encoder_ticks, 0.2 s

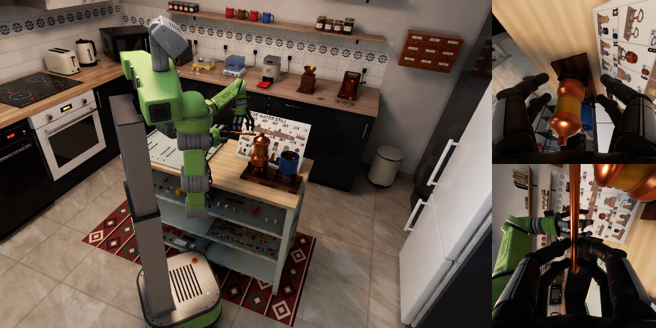R joints -71 -15 12 122 117 59 12, 364 192 300, 80 57 -15, 1 -26 -97, 6, tips 18 -10 146, 18 12 146, -18 11 147, -18 -11 146. L joints 21 1 85 22 141 147 -50, 521 272 235, 2 -33 -94, 92 37 -11, 77, tips 19 47 146, 18 -46 146, -18 -46 147, -18 46 147. Torso joints 807. Base. Camera -207 -1132 1109, 39 72 -58, 90 -44 6
1244,1877,2185,3432,3378,2724,2186,6,18,-10,146,18,12,146,-18,11,147,-18,-11,146,2283,2056,3016,2293,3653,3723,1475,77,19,47,146,18,-46,146,-18,-46,147,-18,46,147,807,0,0,2048

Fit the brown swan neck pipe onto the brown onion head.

1353,1957,2259,3495,3524,3066,1809,0,18,7,138,18,-10,135,-18,-15,133,-18,12,134,2255,2132,3009,2265,3675,3705,1376,108,19,64,146,18,-65,146,-18,-65,147,-18,65,147,812,0,0,2048
